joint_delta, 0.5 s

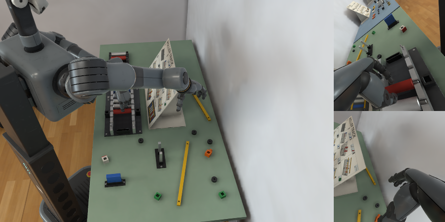R joints 37 145 -58 143 97 -18 29, 409 -426 1093, 0 0 -100, 100 0 0, 96, tips 17 -13 122, 29 106 123, 6 107 125, -18 107 121. L joints 43 36 -74 118 63 -62 -31, 351 -59 850, 10 10 -99, 40 91 13, 13, tips 16 -25 123, 25 -64 124, 6 -45 64, -14 -43 57. Torso joints 714. Base. Camera -292 -929 1932, 52 46 -72, 67 -74 1

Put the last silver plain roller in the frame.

R500499499499501500498500 L417652628595411519773501t501500500i500498500m500501510r500503510 B500500500
